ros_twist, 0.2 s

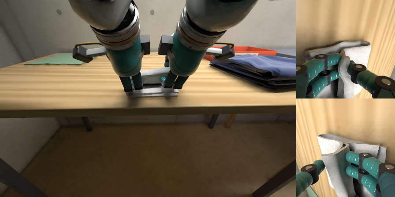R 478 -54 44, 71 9 -70, -71 2 -71, 30, tips 0 -39 146, 12 9 146, -12 8 147. L 472 37 44, 71 -2 -71, 71 10 70, 1, tips 0 6 146, 12 -14 145, -12 -11 146. Base. Head 0 32. Camera 188 0 154, 85 0 -53, 0 -100 0

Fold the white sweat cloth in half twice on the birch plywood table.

right_twist: {linear: {x: 0.000, y: 0.000, z: 0.000}, angular: {x: 0.00, y: 0.00, z: 0.00}}
right_gripper: {position: 0.030}
right_thumb: {thumb_x: 0.000, thumb_y: 0.000, thumb_z: 0.000}
right_index: {index_x: 0.000, index_y: 0.000, index_z: 0.000}
right_middle: {middle_x: 0.000, middle_y: 0.000, middle_z: 0.000}
left_twist: {linear: {x: 0.000, y: 0.000, z: 0.000}, angular: {x: 0.00, y: 0.00, z: 0.00}}
left_gripper: {position: 0.011}
left_thumb: {thumb_x: 0.000, thumb_y: 0.165, thumb_z: 0.063}
left_index: {index_x: 0.000, index_y: -0.054, index_z: 0.029}
left_middle: {middle_x: 0.000, middle_y: -0.057, middle_z: 0.032}
cmd_vel: {linear: {x: 0.000, y: 0.000}, angular: {z: 0.00}}
head: {pan: 0.00, tilt: 0.00}
